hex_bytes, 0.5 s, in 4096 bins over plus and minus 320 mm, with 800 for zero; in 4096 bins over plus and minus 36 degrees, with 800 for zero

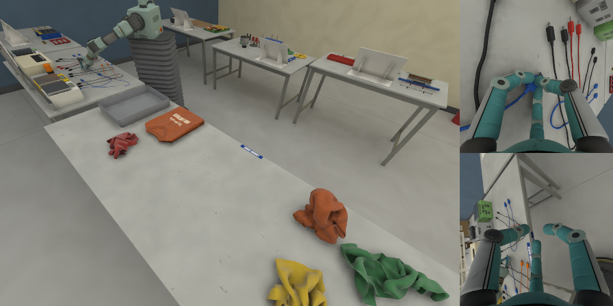R -1176 622 2412, -74 67 6, 67 74 -5, 27, tips 0 -21 146, 19 11 147, -18 11 147. L -1414 828 1938, -74 67 2, -67 -74 3, 7, tips 0 5 144, 13 -5 144, -14 -5 145. Base. Camera 845, 4 71 70, 100 -5 0

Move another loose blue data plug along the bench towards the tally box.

800800800800800800CFF800800800800800800800800800800800800800800800D4780085F80B8577D68197A17D381D800800800
